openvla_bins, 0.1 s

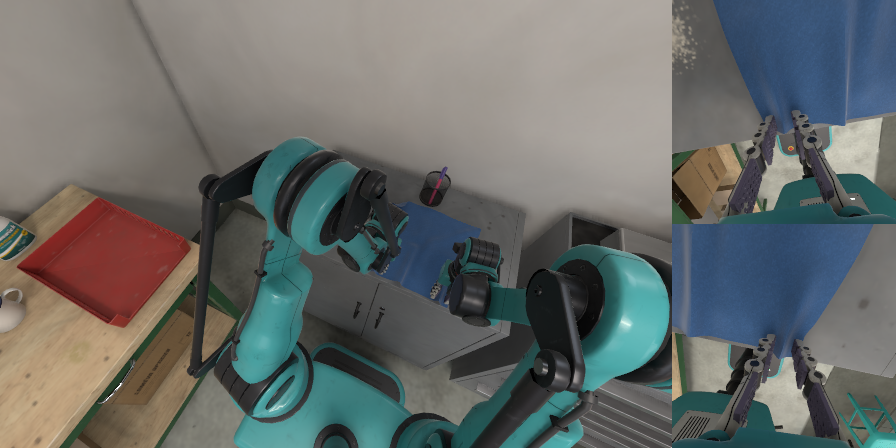R 302 205 814, 0 54 84, 91 34 -22, 26. L 123 129 864, 0 54 84, 91 35 -22, 24. Camera 817, 0 -54 -84

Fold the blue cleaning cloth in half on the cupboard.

128 128 128 128 129 129 46 128 128 128 128 129 129 45
